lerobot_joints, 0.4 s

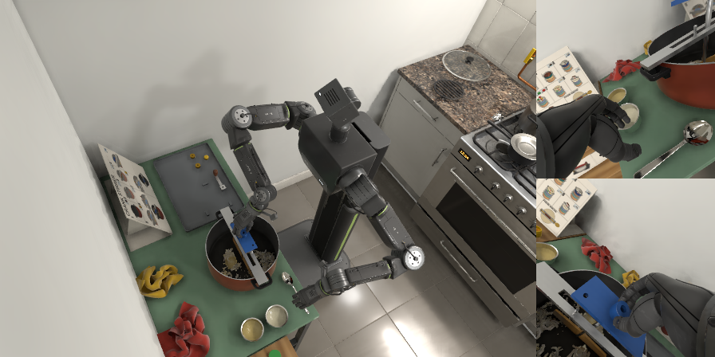R joints 110 6 -116 107 62 -68 109, 479 71 246, 2 3 -100, 100 6 2, 17, tips 12 24 104, 20 54 105, 6 53 105, -9 36 47, -18 35 43. L joints -35 50 24 125 58 -56 16, 371 357 123, 0 -24 -97, -100 0 0, 35, tips 13 -15 105, 18 -63 105, 3 -63 105, -10 -64 102, -24 -66 92. Torso joints 815. Base. Camera 820 720 1620, -33 -49 -81, -88 48 6
{"right_j1.pos": 109.8, "right_j2.pos": 6.4, "right_j3.pos": -115.5, "right_j4.pos": 107.4, "right_j5.pos": 61.6, "right_j6.pos": -67.6, "right_j7.pos": 108.7, "right_grip.pos": 21, "right_thumb_x.pos": 12.4, "right_thumb_y.pos": 24.5, "right_thumb_z.pos": 104.0, "right_index_x.pos": 19.6, "right_index_y.pos": 54.5, "right_index_z.pos": 105.1, "right_middle_x.pos": 5.8, "right_middle_y.pos": 53.2, "right_middle_z.pos": 105.1, "right_ring_x.pos": -8.5, "right_ring_y.pos": 35.7, "right_ring_z.pos": 47.2, "right_little_x.pos": -18.2, "right_little_y.pos": 34.7, "right_little_z.pos": 42.6, "left_j1.pos": -35.1, "left_j2.pos": 49.7, "left_j3.pos": 24.3, "left_j4.pos": 125.1, "left_j5.pos": 57.7, "left_j6.pos": -56.0, "left_j7.pos": 16.3, "left_grip.pos": 44, "left_thumb_x.pos": 12.6, "left_thumb_y.pos": -15.2, "left_thumb_z.pos": 104.7, "left_index_x.pos": 17.5, "left_index_y.pos": -62.9, "left_index_z.pos": 105.2, "left_middle_x.pos": 3.3, "left_middle_y.pos": -63.1, "left_middle_z.pos": 105.1, "left_ring_x.pos": -10.3, "left_ring_y.pos": -63.9, "left_ring_z.pos": 101.9, "left_little_x.pos": -23.6, "left_little_y.pos": -65.6, "left_little_z.pos": 91.5, "t1.pos": 814.7, "forward.pos": 0.0, "left.pos": 0.0, "turn_left.pos": 0.0}

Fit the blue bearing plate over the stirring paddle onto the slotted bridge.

{"right_j1.pos": 108.5, "right_j2.pos": 6.1, "right_j3.pos": -116.3, "right_j4.pos": 107.2, "right_j5.pos": 60.0, "right_j6.pos": -67.4, "right_j7.pos": 109.6, "right_grip.pos": 3, "right_thumb_x.pos": 14.9, "right_thumb_y.pos": 44.5, "right_thumb_z.pos": 97.0, "right_index_x.pos": 17.7, "right_index_y.pos": 40.6, "right_index_z.pos": 100.2, "right_middle_x.pos": 5.5, "right_middle_y.pos": 45.9, "right_middle_z.pos": 102.5, "right_ring_x.pos": -9.0, "right_ring_y.pos": 35.3, "right_ring_z.pos": 46.8, "right_little_x.pos": -17.9, "right_little_y.pos": 34.7, "right_little_z.pos": 42.5, "left_j1.pos": -35.1, "left_j2.pos": 49.7, "left_j3.pos": 24.3, "left_j4.pos": 125.2, "left_j5.pos": 57.7, "left_j6.pos": -56.1, "left_j7.pos": 16.3, "left_grip.pos": 44, "left_thumb_x.pos": 12.5, "left_thumb_y.pos": -15.1, "left_thumb_z.pos": 104.0, "left_index_x.pos": 18.0, "left_index_y.pos": -62.5, "left_index_z.pos": 105.0, "left_middle_x.pos": 3.3, "left_middle_y.pos": -63.5, "left_middle_z.pos": 105.4, "left_ring_x.pos": -10.3, "left_ring_y.pos": -63.4, "left_ring_z.pos": 102.2, "left_little_x.pos": -23.6, "left_little_y.pos": -65.7, "left_little_z.pos": 91.5, "t1.pos": 814.7, "forward.pos": 0.1, "left.pos": -0.1, "turn_left.pos": 0.0}
